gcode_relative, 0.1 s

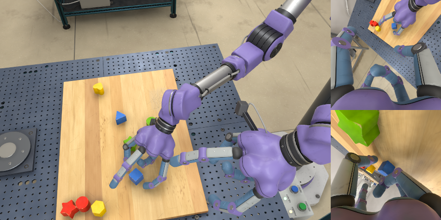R 903 -254 47, 68 7 -73, -9 100 0, 70, tips 0 -45 179, -26 0 113, 0 45 179, -109 0 179. L 830 -32 306, 42 -45 -79, -72 -69 0, 71, tips 0 45 179, 110 0 179, 0 -45 179, 26 0 114. Camera 1074 81 899, -39 -44 -81, -75 66 0

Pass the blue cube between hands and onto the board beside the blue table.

T1 G91 G1 X0.0 Y0.0 Z0.0 A0.0 B0.0 C0.0 S56.8
T1 M100 (thumb) 0.0 3.9 1.5
T1 M100 (middle) 0.0 -3.0 0.5
T2 G91 G1 X0.0 Y0.0 Z0.0 A0.0 B0.0 C0.0 S70.1
